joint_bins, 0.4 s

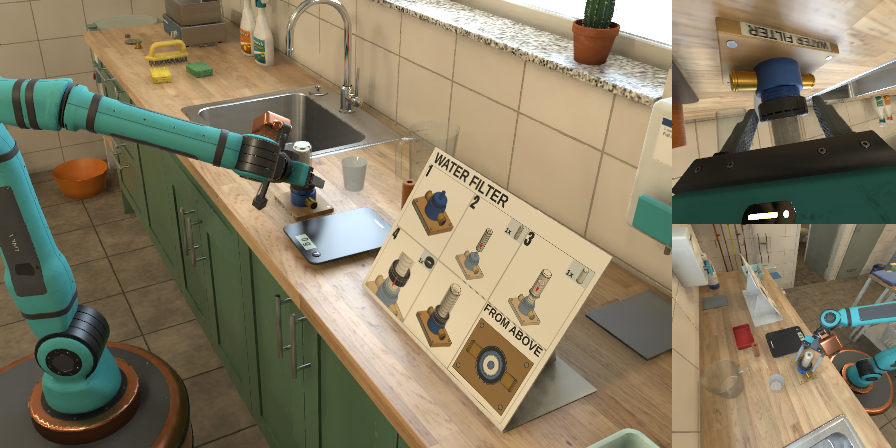R joints 30 -13 120 59 56 -89, 610 -137 67, 71 41 -57, -50 86 -1, 76. Base. Camera -83 -1381 771, 46 73 -50, 85 -53 0

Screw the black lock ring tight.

134 144 113 124 178 94 176 128 128 128
